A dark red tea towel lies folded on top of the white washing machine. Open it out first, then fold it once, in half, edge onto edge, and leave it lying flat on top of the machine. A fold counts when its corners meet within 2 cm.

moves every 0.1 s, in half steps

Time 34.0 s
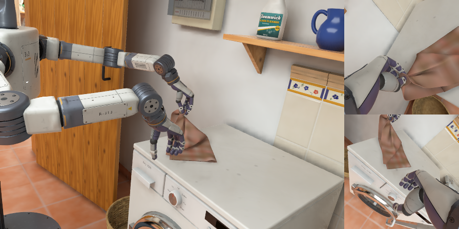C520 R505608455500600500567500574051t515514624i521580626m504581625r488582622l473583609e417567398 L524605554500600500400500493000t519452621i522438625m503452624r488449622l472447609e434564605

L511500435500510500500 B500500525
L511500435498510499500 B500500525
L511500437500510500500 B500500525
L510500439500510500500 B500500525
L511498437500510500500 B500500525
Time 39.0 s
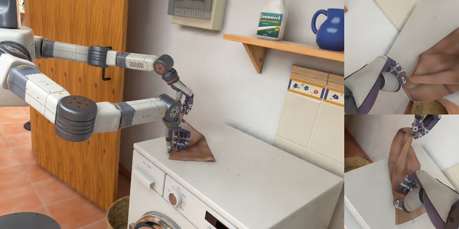C520 R515626504501600501550499587027t515525624i521567626m504566626r488564622l472566609e446574424 L523605555500600500400500493000t519452621i522438625m503452624r488449622l472447609e422561585

Rt500505500i500494500m500494500r500495500l500495500
Rt500505500i500494500m500494500r500495500l500495500
Rt500505500i500494500m500494499r500495500l500495500
Rt500505500i500493500m500493499r500495500l500495500
Rt500505500i500493499m500493499r500495500l500495500
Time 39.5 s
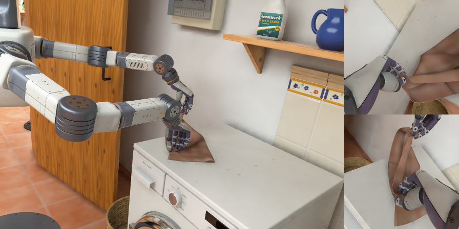C520 R515626504501600501550499587012t515531625i521559626m504557626r488556622l472557609e446574424 L523605555500600500400500493000t519452621i522438625m503452624r488449622l472447609e422561585

Rt500506499i500492499r500495500l500495500
Rt500506499i500493499m500494499r500495500l500495500
Rt500507499i500493499m500494499r500495500l500495500
Rt500506500i500498499m500494499r500495500l500495500
Rt500502499i500498499m500498499
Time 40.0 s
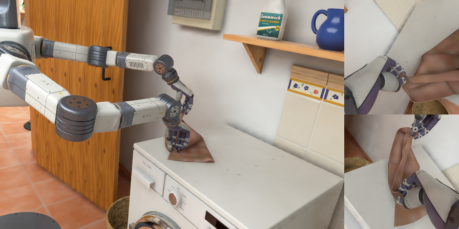C520 R515626504501600501550499587005t515534625i521554626m504553626r488549622l472550609e447574424 L523605555500600500400500493000t519452621i522438625m503452624r488449622l472447609e422561585

Rt501514495i499491497m500495497
Rt503526490i499484495m501491496l501500500
Rt504534485i498480492m501489495
R499506498t504532486
R499502498
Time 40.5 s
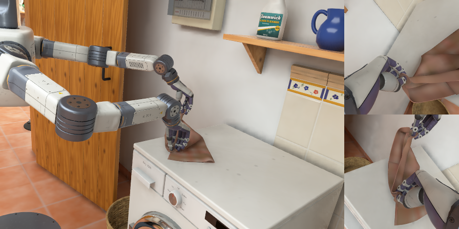C520 R515626504501600501550499587000t514538624i523551626m504552626r488548622l473549609e447574424 L523605555500600500400500493000t519452621i522438625m503452624r488449622l472447609e422561585

R501496498i496482492m500490495 Lt500479489
R501488498t504530486
R501476496m501489495 Li498516494
R502464494i498481491 Lm502507497r500501500l500501500
R506452493t505530486i498480491
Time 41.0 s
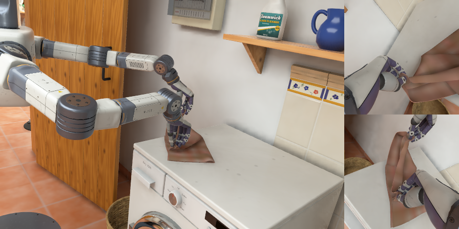C520 R515621503500600500550500587000t513539624i521551626m504551626r488547622l473549609e447573424 L524605555500600500400500493000t518452621i521438625m503452624r488449622l472447609e422561585

R508446492e503474497
R506454491
R504468493
R503484497
hold
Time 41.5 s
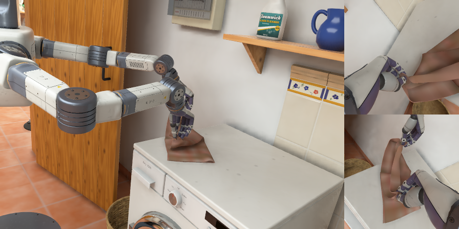C520 R516611502500600500550500587000t514539624i522551626m505551626r488547622l473549609e447568423 L524605555500600500400500493000t519452621i521438625m504452625r488450622l472448609e422561585

hold
hold
hold
R501490496500502500500 L497490495501502498500
R505478489502506499500 L497480489
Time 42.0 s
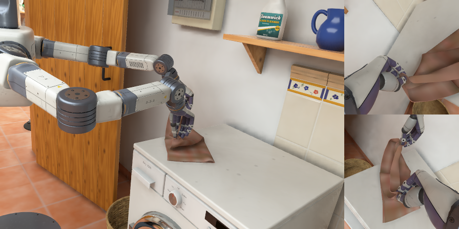C520 R516610501500600500551500586000t514539624i522551626m505551626r488547622l473549609e447568423 L523604555501600500400501493000t519452621i521438625m504452625r488450622l472448609e422561586

R510460480505508495500 L492466483500504494500e501478521
R512444470506510493500 L488452474500506492500e497466528
R514428462508514494500 L486440469499510489500e497456528
R518418457510516492500 L483430462499512489500e496458522
R521414454510516492500 L483426462499510487500e495464519
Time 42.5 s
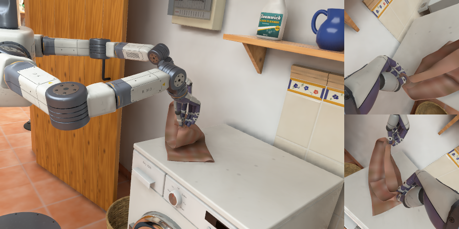C520 R521593493507600507560490580000t514539624i522551626m505551626r488547622l473549609e444564418 L520590547509600500400509501000t519452621i521438625m504452625r488450622l472448609e421552591

R521412454510518492500m500489494 L484424460499510487500e497466512
R521414454510518492500 L484426460499512487500e495462509
R519414453510516492500 L480426459499512487500e491448510
R514416454508516492500t505531485m502490495 L476426458499510487500e492450506
R512412454508516492500 L474422458499508487500e491456504
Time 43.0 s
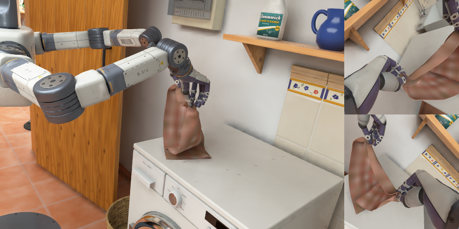C520 R526570481515598514570479568000t514539624i522551626m503549625r488547622l473549609e440558413 L516570536521598498403521510000t519452621i521438625m504452625r488450622l472448609e420541594

R509414453507514489500 L468424456499508489500e491462502
R506416454507514489500 L464422455499508489500e487450501
R504418454507514489500 L463422453499510489500e482440499
R502416453506514491500 L461422452499510489500e483446495
R502416453506514491500 L459424452497508489500e485456494
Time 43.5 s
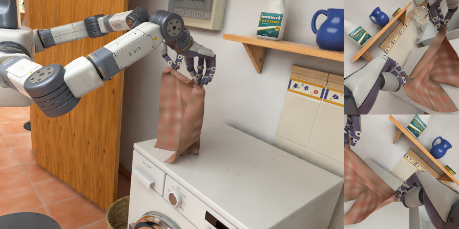C520 R527547469526595519576468557000t514539624i522551626m503549626r488547622l473549609e437553411 L506549523531595494407532517000t519452621i521438625m504452625r488450622l472448609e416528594

R502418453507514489500 L461424452497508489500e482450491
R498424452507514489500 L459428452499508487500e478442488
R492430452507514489500 L452436448499506489500e479448486
R484446450505512489500 L444450446499506489500e483462487
R476464450505512491500 L439464442499506489500e482466489
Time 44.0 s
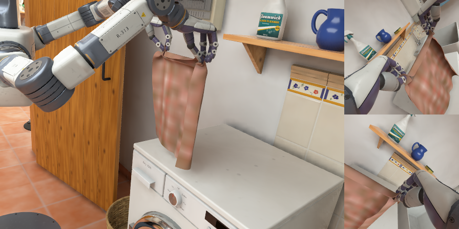C520 R525530457536591521578458546000t514540624i522551626m503549626r488547622l473549609e434549408 L494533509541591490412542522000t519451621i521437625m504451625r488450622l472448609e411515591

R466480449505514491500 L433480441499504489500e475454485
R460490450505514491500 L429490440498502491500e474452481
R459496454505510491500 L432496444498502493500e480466480
R465498460502508492500 L441498451498502493500e486478482
R478502473501506496500 L459500466499502496500
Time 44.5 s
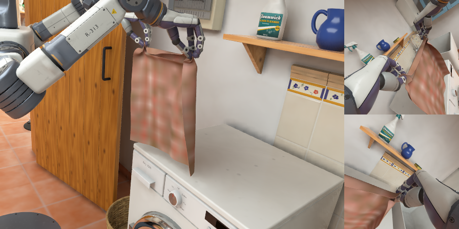C520 R516527446544587521579451537000t514540624i522551626m503549626r488547622l473549609e422551399 L479530495547587487416549523000t519451621i521437625m504451625r488450622l472448609e406506586

R490502485501504498500 L474500481
R496502491 L489500493500500500500
hold
L498500501500500500500
hold
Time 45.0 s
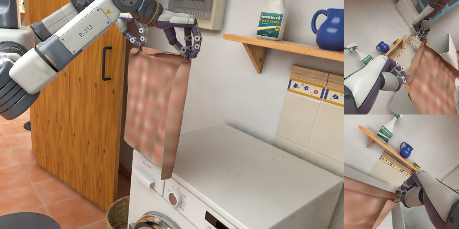C520 R514527444545587521579450536000t514540624i522551626m503549626r488547622l473549609e419552397 L476530492548586486417550524000t519451621i521437625m504451625r488450622l472448609e406505585

hold
L501500502
hold
hold
hold
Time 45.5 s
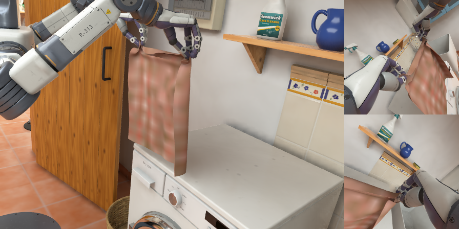C520 R514527444545587521579450536000t514540624i522551626m503549626r488547622l473549609e419552397 L476530492548586486417550524000t519451621i521437625m504451625r488450622l472448609e406505585

hold
hold
hold
hold
hold
